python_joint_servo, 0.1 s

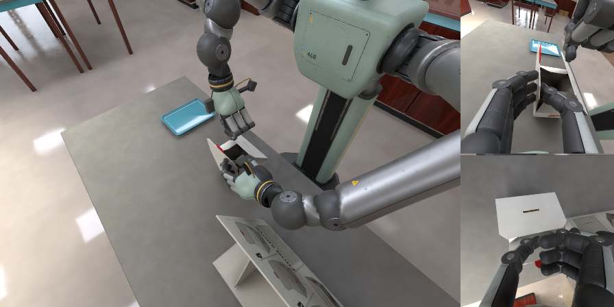R joints 124 21 -110 101 -60 31 87, 517 0 1043, 1 26 -97, 2 97 26, 0, tips 0 0 145, 23 11 108, 0 11 108, -23 11 108. L joints -64 143 30 94 27 44 -170, 569 58 997, -8 -90 -42, -99 2 14, 0, tips 0 8 145, 23 -6 146, 0 -7 147, -23 -7 147. Torso joints 677. Base. Camera 789 358 1531, -36 -50 -79, -78 62 -4
right.servo_j([2.168, 0.361, -1.917, 1.754, -1.049, 0.550, 1.526])
right.gripper.move(0.000)
right.move_thumb(0.000, 0.000, 0.145)
right.move_index(0.023, 0.011, 0.108)
right.move_middle(0.000, 0.011, 0.108)
right.move_ring(-0.023, 0.011, 0.108)
left.servo_j([-1.108, 2.502, 0.528, 1.643, 0.466, 0.776, -2.973])
left.gripper.move(0.000)
left.move_thumb(0.000, 0.008, 0.145)
left.move_index(0.023, -0.006, 0.146)
left.move_middle(0.000, -0.007, 0.147)
left.move_ring(-0.023, -0.007, 0.147)
torso.move(0.677)
base.move(0.000, 0.000, 0.000)

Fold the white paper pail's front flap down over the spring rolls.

right.servo_j([2.196, 0.341, -1.914, 1.713, -1.079, 0.597, 1.495])
right.move_thumb(0.000, 0.001, 0.145)
right.move_index(0.023, 0.012, 0.108)
left.servo_j([-1.108, 2.501, 0.527, 1.642, 0.466, 0.777, -2.973])
left.move_thumb(0.000, 0.001, 0.141)
left.move_index(0.023, -0.002, 0.145)
left.move_middle(0.000, -0.003, 0.145)
left.move_ring(-0.023, -0.002, 0.145)
